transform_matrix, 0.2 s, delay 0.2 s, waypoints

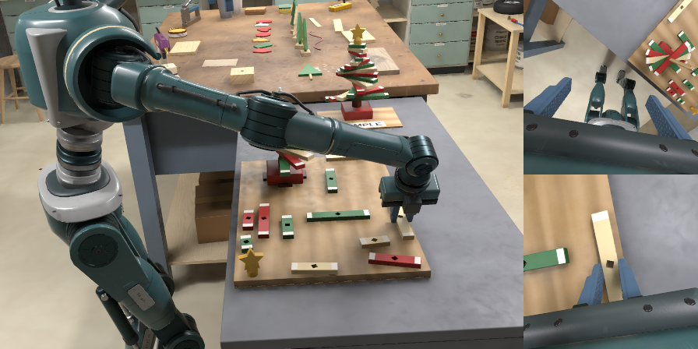R 553 -452 39, 18 39 -90, 90 -43 -1, 23. L 401 112 430, 0 0 -100, 0 -100 0, 110. Base. Camera -139 -1273 708, 36 81 -47, 90 -44 -7
right matrix: 0.390 0.904 0.177 0.553 0.815 -0.428 0.391 -0.452 0.429 -0.008 -0.903 0.039; gripper: 0.023
left matrix: 1.000 0.001 0.000 0.401 0.001 -1.000 -0.001 0.112 0.000 0.001 -1.000 0.430; gripper: 0.110
base: 0.000 0.000 0.000

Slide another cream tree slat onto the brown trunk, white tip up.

right matrix: 0.505 0.834 0.224 0.536 0.753 -0.552 0.358 -0.416 0.422 -0.012 -0.906 0.097; gripper: 0.013
base: -0.001 0.000 0.000
